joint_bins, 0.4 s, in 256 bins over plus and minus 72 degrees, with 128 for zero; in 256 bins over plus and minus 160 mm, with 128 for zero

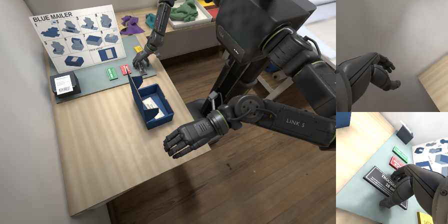R joints 43 69 -89 110 11 -46 88, 433 -319 805, 0 0 -100, 99 -14 0, 68, tips 13 -1 104, 18 79 106, 4 79 105, -10 80 102, -24 81 90. L joints 109 79 -105 121 37 -47 65, 565 321 1174, 51 0 -86, -86 0 -51, 31, tips 13 -18 104, 18 -62 105, 3 -61 105, -11 -62 102, -23 -63 92. Torso joints 791. Base. Camera 673 421 1597, -28 -40 -87, -90 42 9

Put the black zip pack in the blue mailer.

128 128 128 128 128 128 128 160 128 137 128 128 121 128 128 120 128 128 120 128 127 120 129 128 128 128 128 128 128 128 99 128 128 128 128 128 128 128 128 128 128 128 128 128 128 128 128 128 128 128
